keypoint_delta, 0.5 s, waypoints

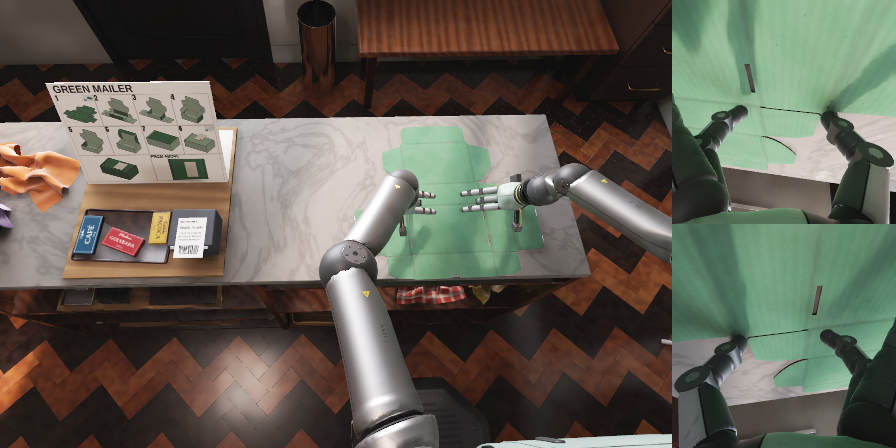R 479 1068 540, -12 94 33, -99 -10 -7, 77, tips 0 -49 145, 23 103 129, 0 46 146, -23 103 129. L 187 1068 526, 10 94 33, -100 10 1, 77, tips 0 49 145, 23 -103 129, 0 -46 147, -23 -103 129. Base. Camera 1940, 1 92 40, 100 -1 0

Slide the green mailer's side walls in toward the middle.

R504502463490508475499503478t500502501i500500500m500500500r500500500 L500503464509508478499505481t500498501i500501500m500500500r500501500 B500500500
